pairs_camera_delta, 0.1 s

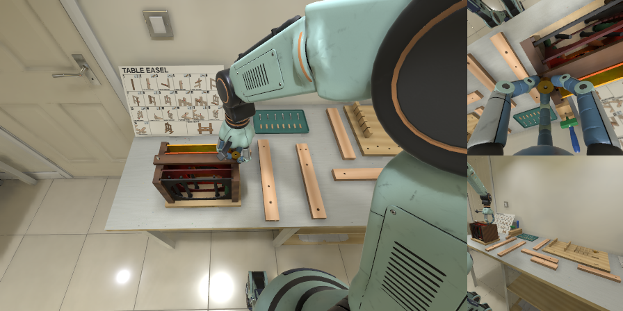R 8 -2 614, -1 56 83, -59 -67 44, 21, tips 0 -18 147, 16 10 147, -15 9 146. Base. Camera 742, 0 -55 -84

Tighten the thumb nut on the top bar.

position x=+0 y=+0 z=+0 rotation rx=+0.0 ry=+2.7 rz=+4.2 grip=-15 thumb thumb_x=+0 thumb_y=+8 thumb_z=-3 index index_x=-10 index_y=-6 index_z=-5 middle middle_x=+8 middle_y=-4 middle_z=-4 | base forward=+0 left=+0 turn_left=+0.0
